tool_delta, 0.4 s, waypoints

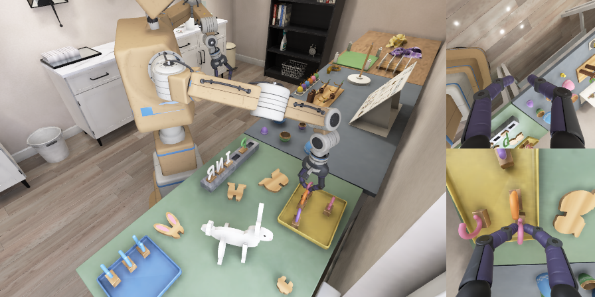R 309 708 566, 0 100 0, -70 0 71, 6, tips 0 -11 146, 0 11 147. L 4 589 1259, 33 94 9, 89 -35 29, 23, tips 0 20 146, 0 -20 147. Base. Camera 1547, -2 66 75, 100 2 0

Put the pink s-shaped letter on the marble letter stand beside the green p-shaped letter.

R498508396500500489494t500504498i500493497 L500500500500500500501t500500500i500500500 B500500500
